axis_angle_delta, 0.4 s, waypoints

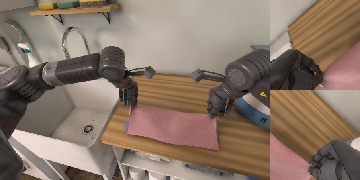R 505 -326 115, -20 -1 -98, 98 1 -20, 0, tips 18 43 123, 22 57 126, 4 52 124, -12 48 122, -27 50 109. L 498 -32 115, -20 -1 -98, -98 -2 20, 0, tips 23 -44 123, 25 -58 127, 5 -46 122, -12 -47 122, -28 -49 109. Camera 123 -183 493, 75 26 -61, 27 -96 -8

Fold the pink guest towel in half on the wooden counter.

right position: 8.1 0.0 -3.7; rotation: 0.90 0.24 -0.35 0.1; thumb: 0.2 2.9 -1.6; index: -0.2 -2.3 -1.0; middle: 0.1 -0.7 -0.4; little: 0.0 0.0 0.0
left position: 8.1 0.0 -3.7; rotation: 0.37 0.93 -0.02 0.3; thumb: -0.3 -2.8 -1.5; index: -0.6 2.3 -1.1; middle: 0.0 0.3 -0.2; ring: 0.0 0.0 0.0; little: 0.0 0.0 0.0
